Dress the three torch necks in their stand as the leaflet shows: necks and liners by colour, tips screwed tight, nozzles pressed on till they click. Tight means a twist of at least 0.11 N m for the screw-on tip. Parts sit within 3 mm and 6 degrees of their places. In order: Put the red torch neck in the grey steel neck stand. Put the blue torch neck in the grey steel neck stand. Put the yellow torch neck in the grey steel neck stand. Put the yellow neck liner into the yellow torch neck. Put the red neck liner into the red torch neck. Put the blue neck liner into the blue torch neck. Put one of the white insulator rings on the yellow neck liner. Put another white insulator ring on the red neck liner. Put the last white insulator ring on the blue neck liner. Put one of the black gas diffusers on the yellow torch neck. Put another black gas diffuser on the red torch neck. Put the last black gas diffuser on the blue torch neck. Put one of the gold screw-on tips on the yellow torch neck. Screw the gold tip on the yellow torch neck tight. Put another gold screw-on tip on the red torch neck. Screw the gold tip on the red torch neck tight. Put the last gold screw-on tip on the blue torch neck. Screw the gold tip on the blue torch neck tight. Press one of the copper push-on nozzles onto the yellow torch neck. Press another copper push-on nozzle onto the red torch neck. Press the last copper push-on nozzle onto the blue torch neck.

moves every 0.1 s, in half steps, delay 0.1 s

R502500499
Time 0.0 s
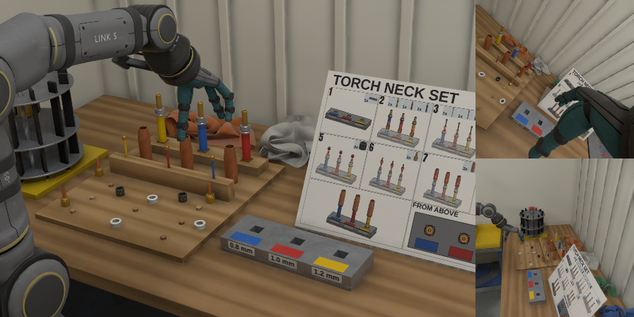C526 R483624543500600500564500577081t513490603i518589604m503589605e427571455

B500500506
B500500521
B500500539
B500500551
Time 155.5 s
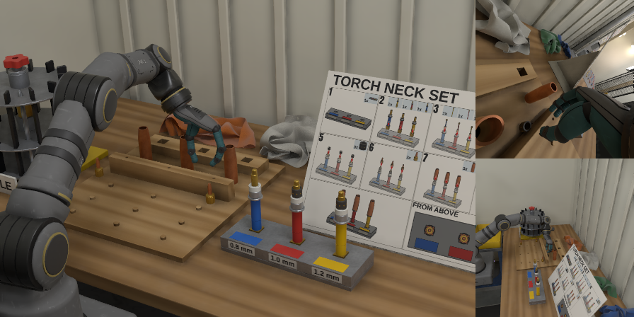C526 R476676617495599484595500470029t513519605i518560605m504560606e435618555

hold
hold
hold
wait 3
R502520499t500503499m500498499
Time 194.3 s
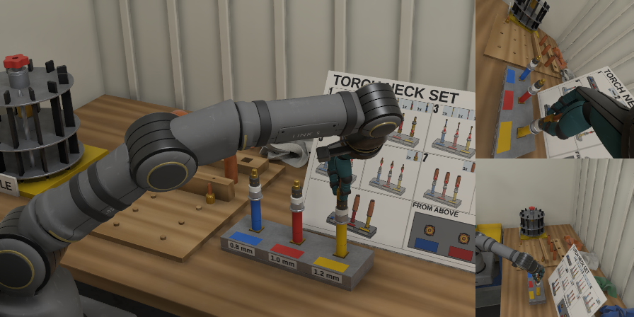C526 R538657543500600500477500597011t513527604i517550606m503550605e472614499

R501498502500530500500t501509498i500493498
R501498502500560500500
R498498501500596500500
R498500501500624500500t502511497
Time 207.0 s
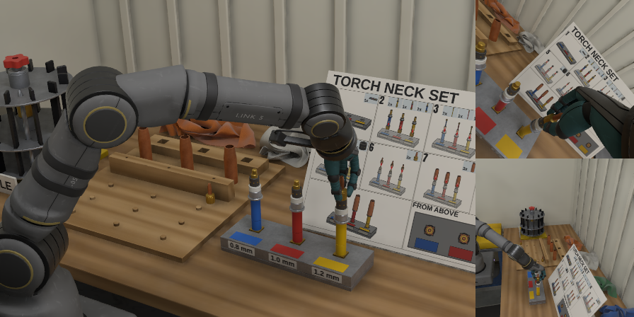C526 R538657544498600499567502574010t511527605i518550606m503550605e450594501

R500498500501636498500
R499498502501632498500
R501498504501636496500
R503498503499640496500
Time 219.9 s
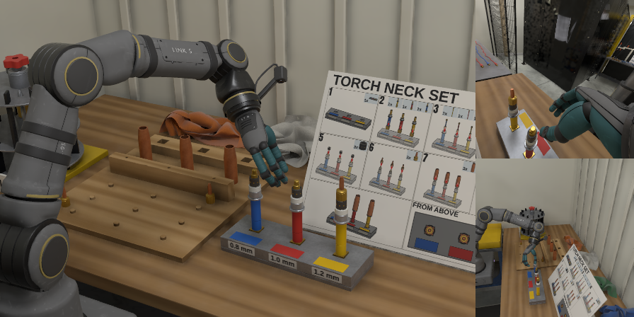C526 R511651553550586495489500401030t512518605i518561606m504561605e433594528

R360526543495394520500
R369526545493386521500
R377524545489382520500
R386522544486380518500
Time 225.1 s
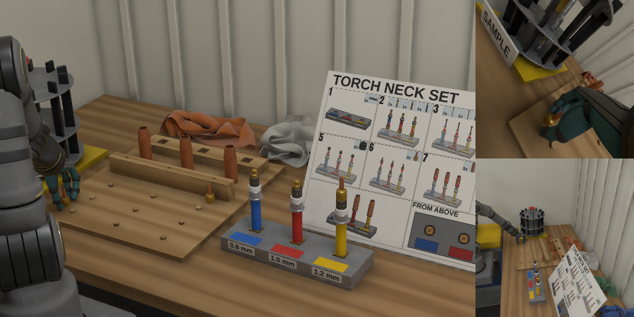C526 R406688603500600500526500597025t512521605i518558606m504559605e413589519

Rt500506500i500494500m500495500
Rt500506500i500494500m500495500
Rt500506500i500494500m500495500
Rt500501499i500499499m500495500
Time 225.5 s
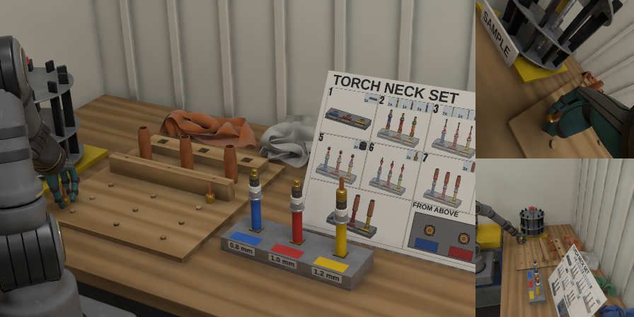C526 R406688603500600500526500597014t512527605i518553606m504553605e413589519

hold
Rt501508498i500494498m500499499
Rt501513497i500492498m500499499
Rt501511498i500493499
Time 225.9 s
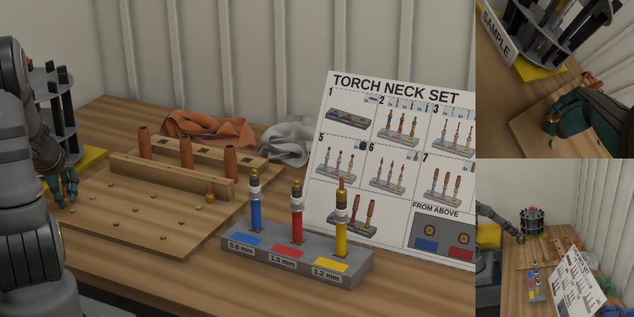C526 R406688603500600500526500597012t512527605i518551605m504551606e413589519

Rm500498499
Ri499493498
hold
hold
R506484498
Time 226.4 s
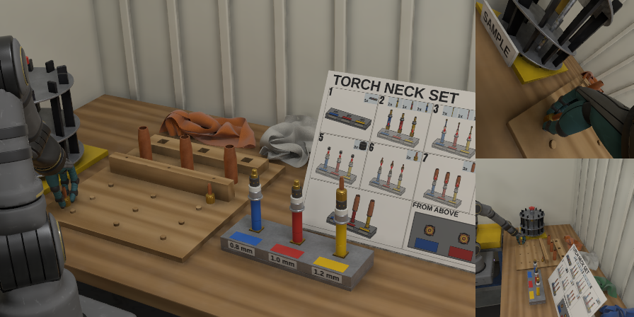C526 R406688603500600500526500597011t512528605i518551606m504551605e413589519

R514468492500498500500
R539450475500494500500t502510497
R564442455500488500500
R593440439498482501500i499493498m500497499
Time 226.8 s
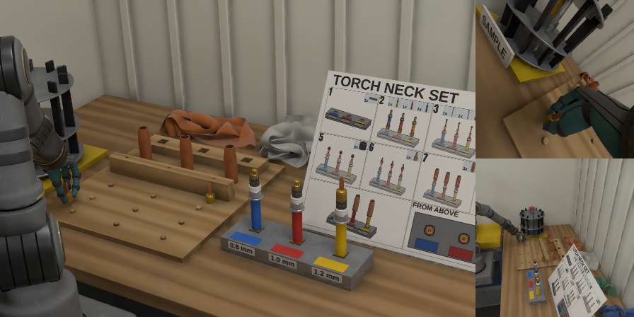C526 R410683600500600500524500597011t512528605i518551606m503551605e416587513

R611442430498478501500t502511497i499492498
R621444427500472500500m500497498e558502388
R625446428500468500500e577512389
R626450430501462502500
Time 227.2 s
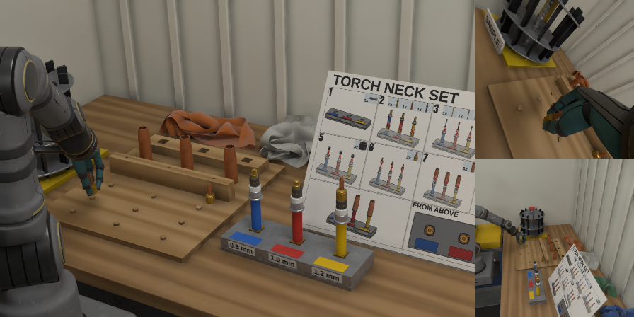C526 R425675591501600500513500599010t512528605i518551606m503551605e421586500

R628454429499458502500
R628458431499452502500
R629458435498450501500
R628460439498448501500
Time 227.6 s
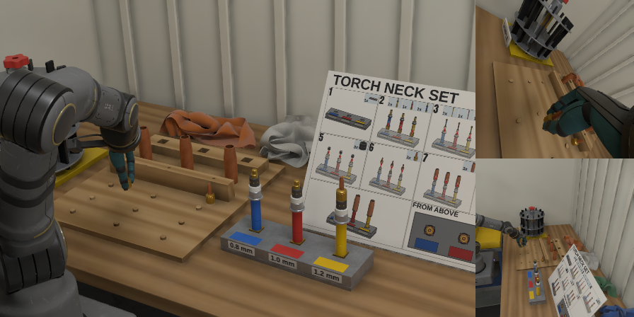C526 R447666579500600501489499599010t512528605i518551606m503551605e439593481

R628462444498446499500
R628464446498446499500
R631464447498446499500
R637462447498448499500
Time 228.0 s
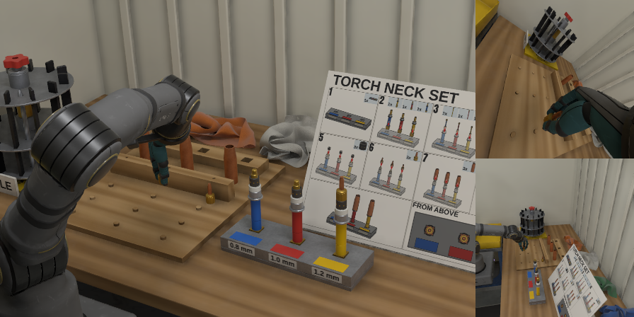C526 R466660571499600501461499592010t512528605i518551606m503551605e452602475

R641462448499450498500
R644462450499454498500
R646464451498456499500
R649464452498462499500
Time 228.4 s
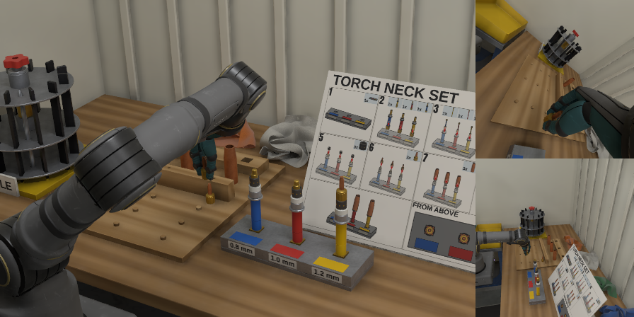C526 R487655563499600501439498580010t512528605i518551606m503551605e464610478

R650466456498466499500
R647470461497472497500
R638476466497478497500
R615488474497484497500
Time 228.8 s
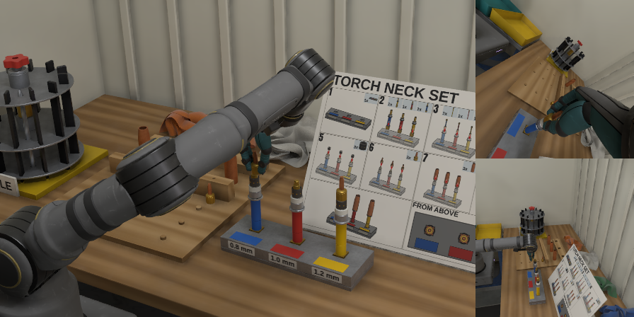C526 R509650557499600501427499568010t512528605i518551606m503551605e474618490

R588498480498488499500
R555502489
hold
Rt501511497i499491497m500498500
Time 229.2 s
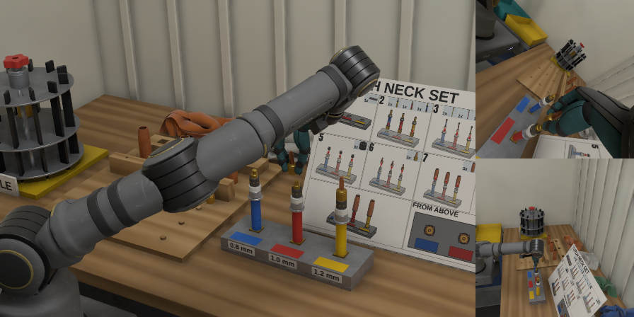C526 R520650555499600501423499564010t512528605i518551606m503551605e478624502

hold
hold
R500498500499500498500
hold
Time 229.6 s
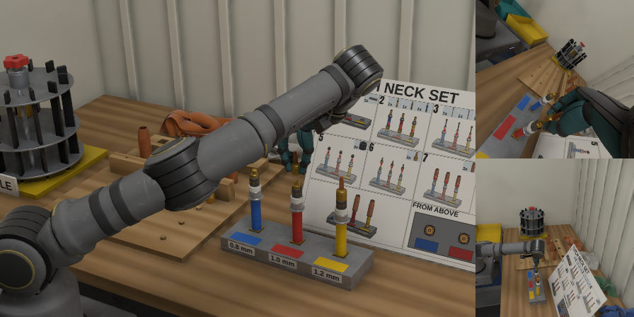C526 R520650555499600500423500564011t512528605i517551606m503551606e478624502

hold
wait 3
R498500501
hold
hold
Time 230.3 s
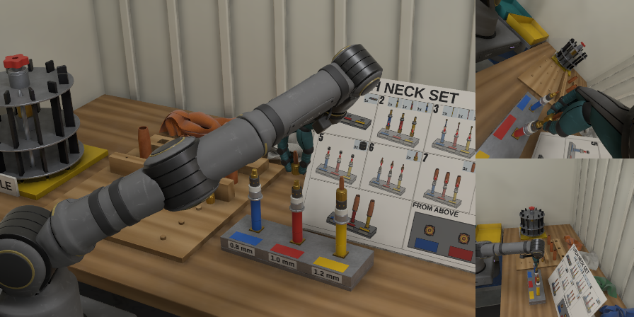C526 R520650555500600500423500564011t512528605i517551606m503551606e478624502

hold
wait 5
R501504502
R501508502
R501512502
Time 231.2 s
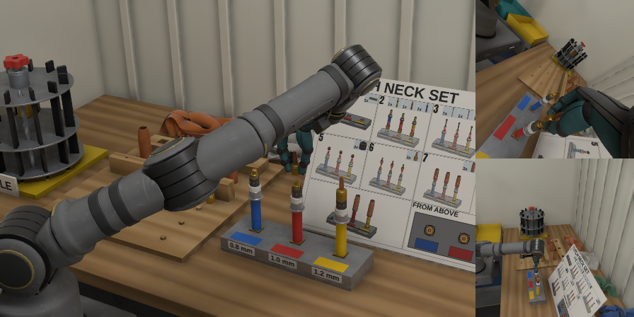C526 R520650555500600500423500564011t512528605i517551606m503551606e478624502

R501514502
R499514502
R500514500
R500516500
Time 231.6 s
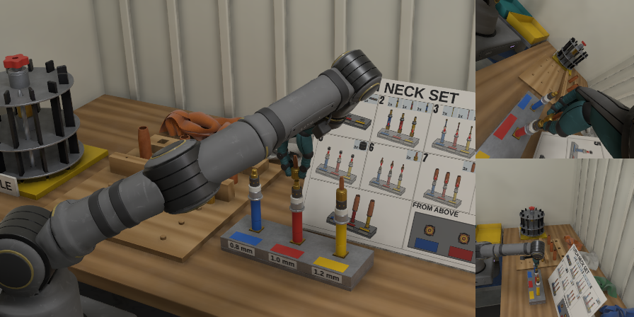C526 R520652555500600500423500564011t512528605i517551606m503551606e478624501

R500516500
R500514500
R498512501
R500510500
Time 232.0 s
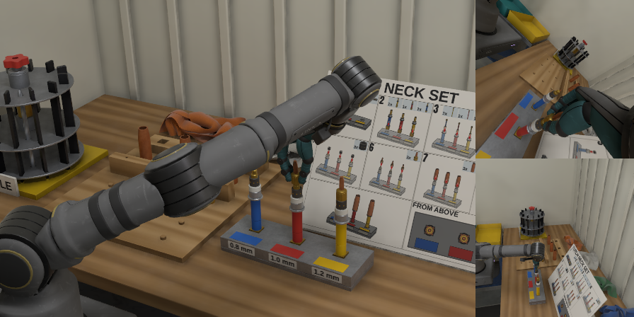C526 R520655555500600500423500564011t512528605i517551606m503551606e478625499

R501508502
hold
R500500500
R500498500
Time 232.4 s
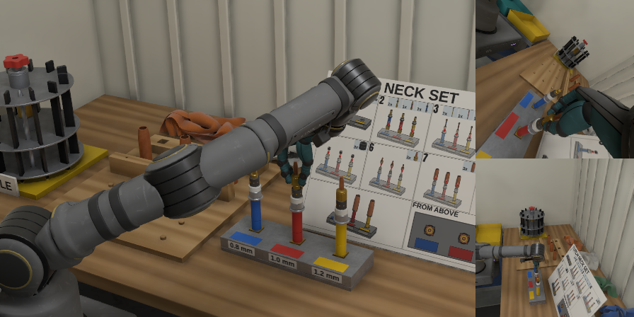C526 R520656555500600500423500564010t511528605i517551606m503551606e478625499

hold
hold
hold
Rt503511497m501497499
hold
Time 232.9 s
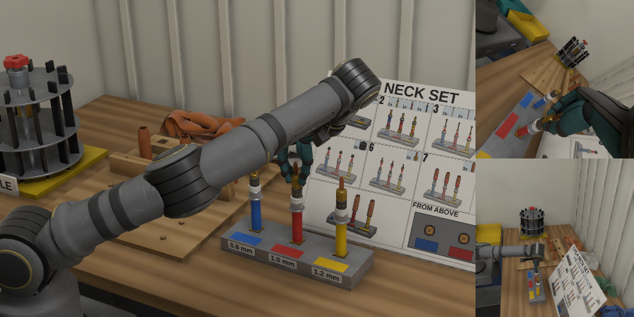C526 R520655555500600500423500564011t511528605i517551606m503551606e478625499

R500492500
R500480500
R500472500
R500468500
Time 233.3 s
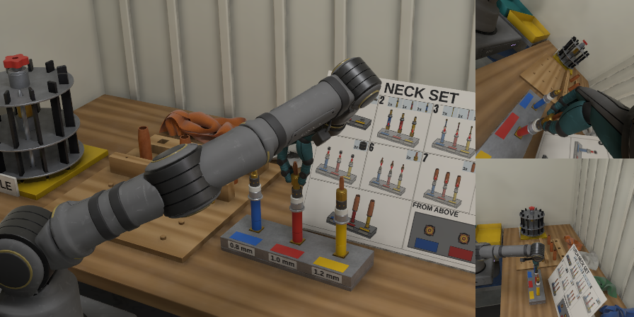C526 R520654555500600500423500564011t512528605i517551606m504551606e478625500

R498474501
R500482500
hold
R500496500
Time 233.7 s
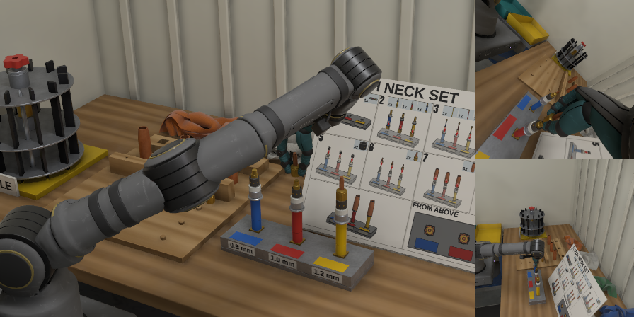C526 R520650555500600500423500564011t512528605i517551606m504551606e478624501

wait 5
R501500502
R501504504
R501508504
R501512504
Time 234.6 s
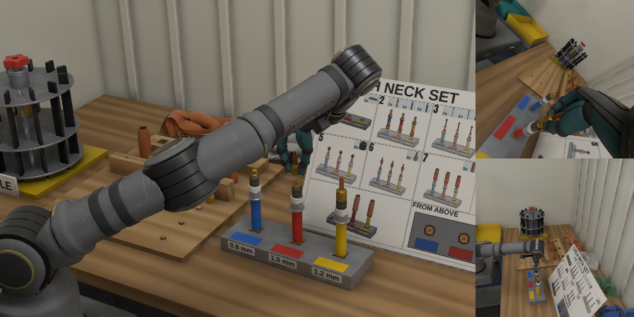C526 R520650555500600500423500564011t512528605i517551606m504551606e478624502

R499514502
R501514502
R500514500
R500514500
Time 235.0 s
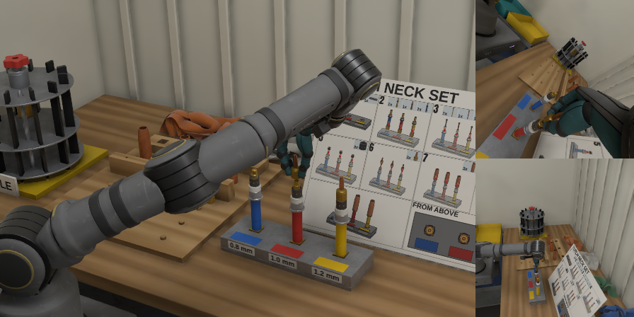C526 R520653555500600500423500564011t512528605i517551606m504551606e478625501

R500514500
R500514500
R500514500
R500512500
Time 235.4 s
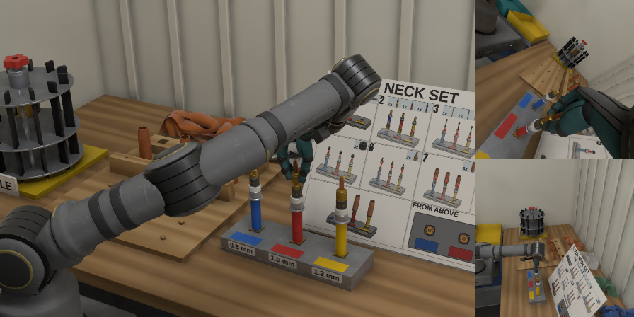C526 R520655555500600500423500564011t512528605i517551606m504551606e478625500

R500508500
R500500500
hold
R501498502
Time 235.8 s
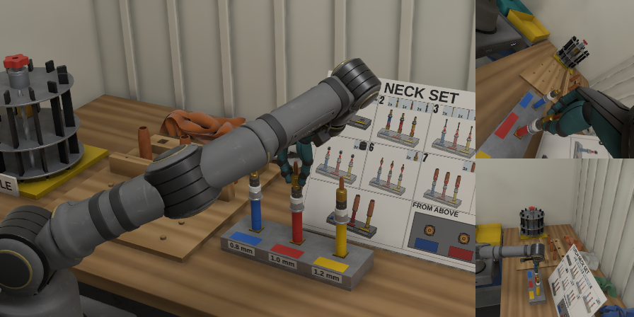C526 R520656555500600500423500564011t512528605i517551606m504551606e478625499

hold
hold
hold
R500498500
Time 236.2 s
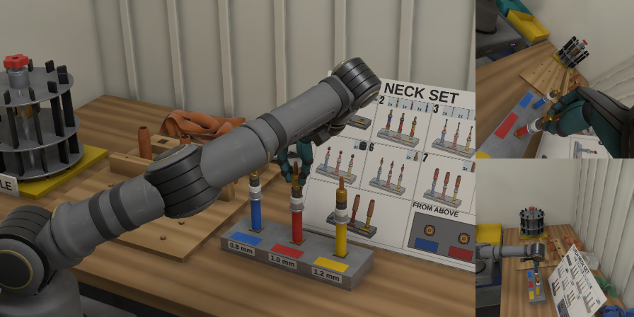C526 R520655555500600500423500564011t512528605i517551606m504551606e478625499

R500488500
R499476498
R499470498
R499470496
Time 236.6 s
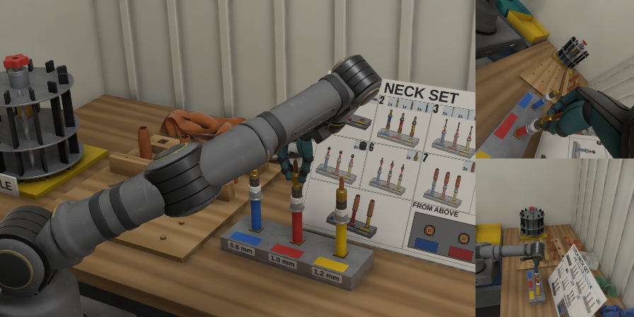C526 R520653555500600500423500564011t512528605i517551606m504551606e478625500

R499478498
hold
hold
hold
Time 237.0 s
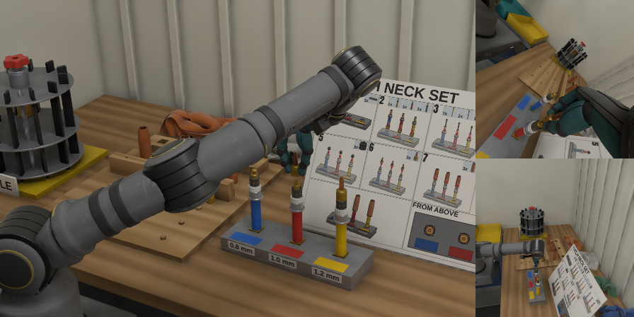C526 R520650555500600500423500564011t512528605i517551606m504551606e478624501

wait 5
R500502500
R500506500t502511497m500496498
R500510500
R500512500
R500514500
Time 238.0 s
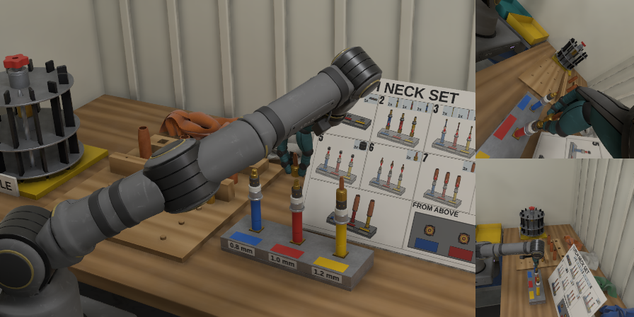C526 R520651555500600500423500564010t512528605i517551606m504551605e478625501

R500516500
R501516502
R501516502
R500514500
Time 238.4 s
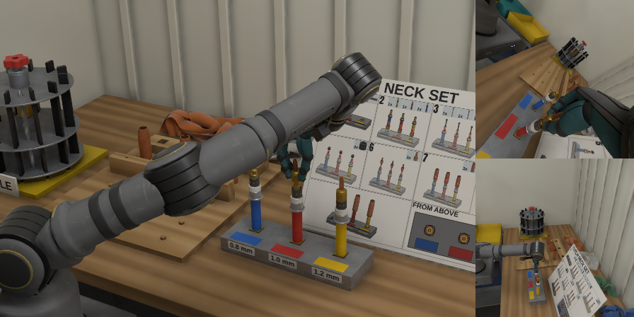C526 R520654555500600500423500564010t513528605i517551606m504551605e478625500

R500512500
R500510500
R500508500
hold
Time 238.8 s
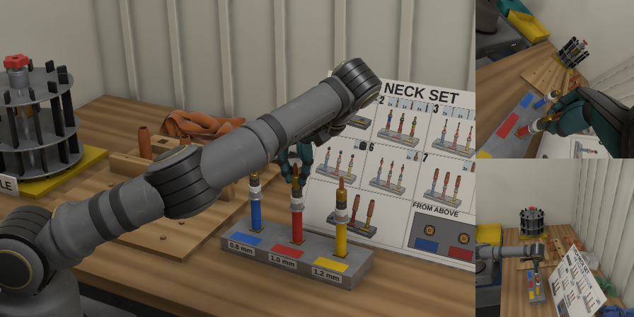C526 R520656555500600500423500564010t513528605i517551606m504551605e478626499

hold
hold
R501500502500526500500t501513496i500491497m500497499
R499500502500558500500t501514496i500490497
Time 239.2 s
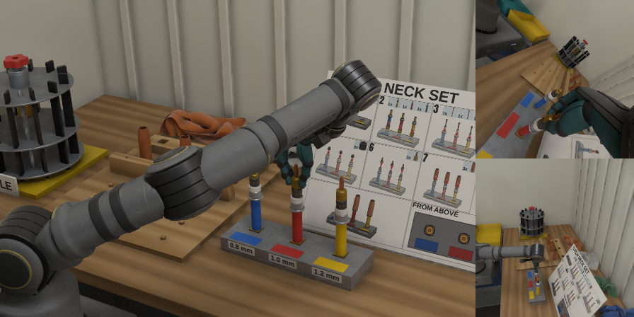C526 R520656555500600500424500565010t513528605i518551606m504551605e478626498

R498500501500600500500
R496498501500630500500t503514496
R497500503500650500500m500496498e400402395
R497500503502660501500
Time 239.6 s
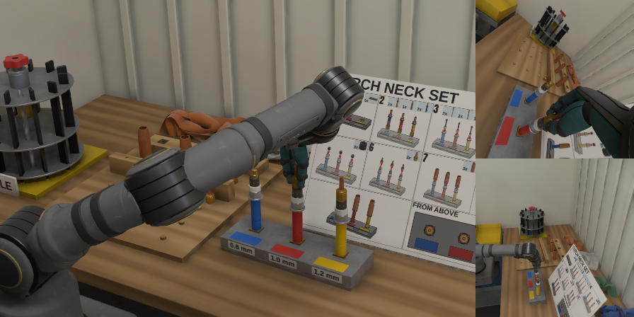C526 R520656555501600499472501596010t511528605i518550606m504551605e470617482

R497500503502664501500
R499502502504664499500
R499504502502662499500
R501506504502660499500
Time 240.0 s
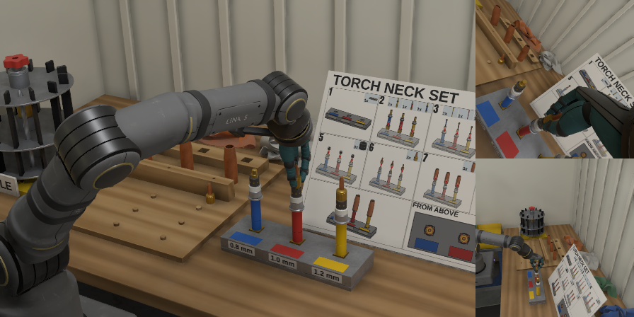C526 R519656555499600499554502584010t511528605i518550606m503551605e449597483

R502504501501654498500
R504500501501648498500
R504496501501646496500
R505496503501652496500e550518538
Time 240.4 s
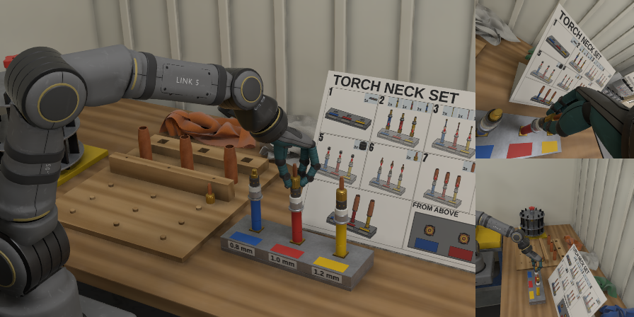C526 R519657556497600500598503522010t511528605i518550606m503551605e436589501

R507496502498660494500t505514496
R509496502496664493500e628562541
R510498499496666493500e635582560
R508498500495668495500e624596580
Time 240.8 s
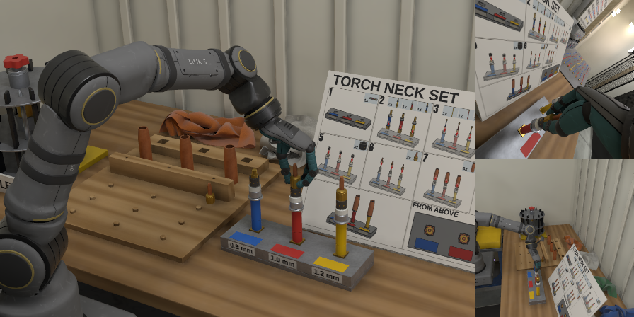C526 R520656556498600502582502443010t513528605i518550606m503551605e451595506

R504500499495656497500
R499500498496636499500
R498500499496600499500
R498500499496562501500
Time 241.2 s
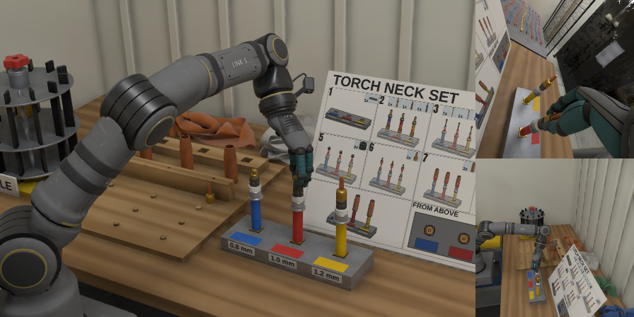C526 R521656556500600501521501402010t513528605i518550606m503551605e464609518

hold
hold
hold
hold
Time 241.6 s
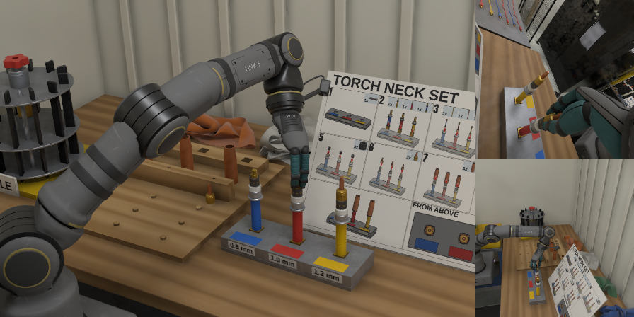C526 R521656556500600500508500400010t513528605i518550606m503551605e466612521

hold
R500500500500496500500t501507498i499495498m500498499
R500500500500486500500t500499500i500499500m500499500
R500498500502446499500i500501500m500501500
R498498501502402499500t500499500i500502500m500502500
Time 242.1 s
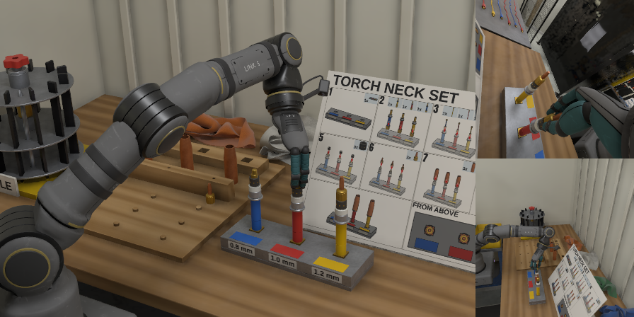C526 R521656556500600500512500401012t512526606i518551606m503551605e466612521

R498498499502364499500t500499500i500502500m500503500
R496498499500346500500t500498500i500503500m500504500e411408402
R494498500499338498500t500493499i500507499m500508500
R494500500498336499500t500495499i500506499m500506500
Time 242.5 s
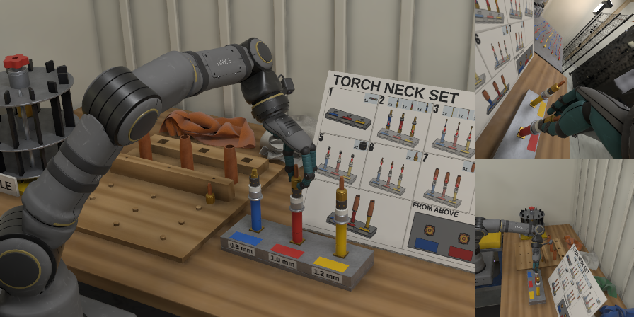C526 R521656556500600501578501437019t513524605i518555606m503556605e454597506

R494502500499334498500i499503499m500503500
R496504499498334501500t500499500m500499500
R498502499500336500500m500498500e502522373
R502496499501336498500t500501500
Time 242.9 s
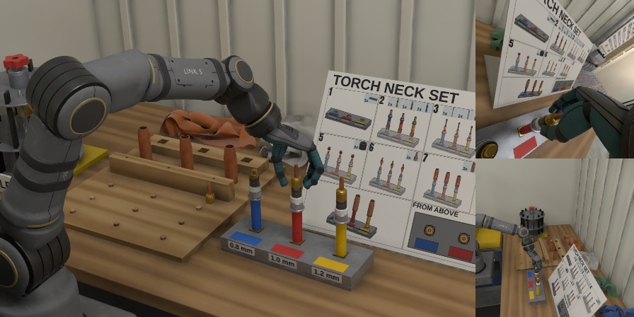C526 R520657555498600499600502508026t512520605i518558605m503559605e444592496

R504490499506336498500
R507486496508336498500
R507490496506336500500
R505496496504334501500
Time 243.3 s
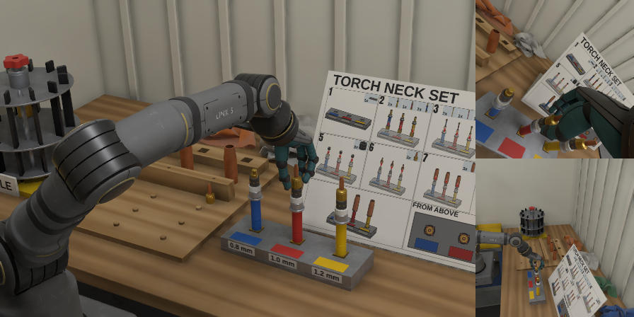C526 R520656555500600498550502587024t513521605i517558605m503558605e460611471

R504502499503334503500
R502506499503332503500e598596597
R502508499502332506500e575556641
R500508500501340504500e553524666
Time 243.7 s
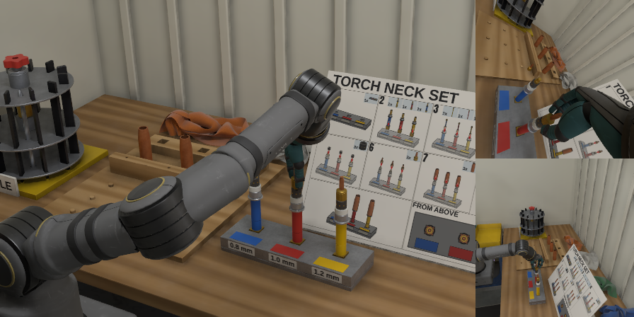C526 R521656555501600499466501594024t513521605i517558605m503558605e476628480

R499504502501382504500e531508641
R497498503501428504500
hold
hold
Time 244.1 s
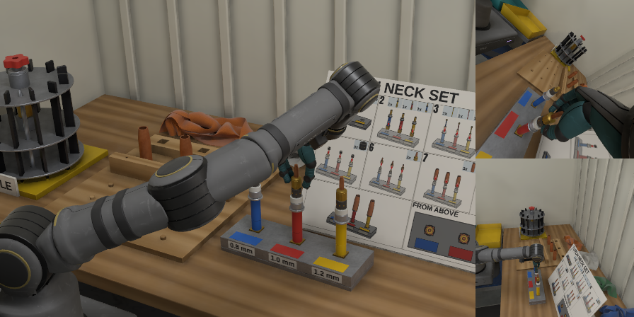C526 R520656555500600500424500566024t513521605i517558605m503558605e480629498

hold
hold
Rt500504500i500497500m500498500
Rt500506500i500495500m500495500
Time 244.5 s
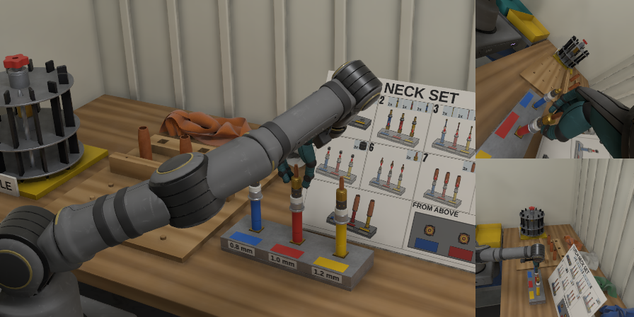C526 R520656555500600500423500564023t513522605i517557605m503557605e480629499

hold
Rt500506500i500495500m500495500
Rt500506500i500495500m500495500
Rt500500499i501500500m500495500
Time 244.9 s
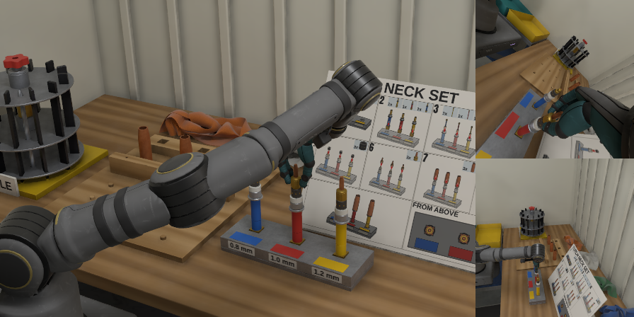C526 R520656555500600500424500564013t512527605i518553606m503551605e480629499

R500500500500506500500t500500499i500500499m500495500
R500500500500528500500m500495500
R500500500500558500500t501508498i500495499m500500499
R500500500499596498500t501513497i500493499m500500499
